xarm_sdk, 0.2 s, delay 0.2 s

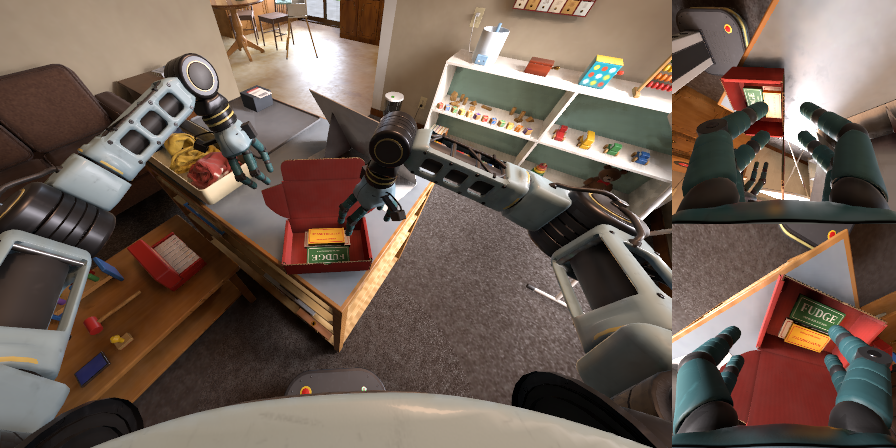R 466 -92 992, 6 9 -99, -39 92 6, 91, tips 19 -53 131, 19 55 131, -19 56 131, -19 -56 131. L 569 160 1048, -8 -31 -95, 100 0 -8, 32, tips 19 24 131, 19 -24 131, -19 -24 131, -19 24 131. Base. Head -3 53. Camera 129 -3 1418, 60 -3 -80, -5 -100 0
right.set_servo_cartesian([466.2, -92.0, 992.0, 176.4, 5.4, -157.2])
right.set_gripper_position(696)
right.move_thumb(18.5, -53.0, 131.2)
right.move_index(18.6, 54.6, 131.4)
right.move_middle(-18.6, 56.2, 131.4)
right.move_ring(-18.6, -55.6, 131.2)
left.set_servo_cartesian([569.5, 160.4, 1048.4, -175.3, 17.9, 91.3])
left.set_gripper_position(244)
left.move_thumb(18.5, 24.2, 131.2)
left.move_index(18.6, -24.1, 131.1)
left.move_middle(-18.6, -24.2, 130.9)
left.move_ring(-18.6, 24.0, 131.2)
base.move(0.0, 0.0, 0.0)
head.move(-2.9, 52.6)

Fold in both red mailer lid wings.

right.set_servo_cartesian([475.3, -132.2, 1020.7, 174.5, 8.4, -139.8])
right.set_gripper_position(431)
right.move_thumb(18.5, -33.9, 131.0)
right.move_index(18.6, 36.9, 131.2)
right.move_middle(-18.6, 37.3, 131.0)
right.move_ring(-18.6, -36.8, 131.1)
left.set_servo_cartesian([569.4, 160.1, 1048.5, -175.3, 17.9, 91.3])
left.move_thumb(18.5, 24.0, 131.5)
left.move_index(18.6, -24.5, 131.5)
left.move_middle(-18.6, -24.5, 131.6)
left.move_ring(-18.6, 23.8, 131.5)
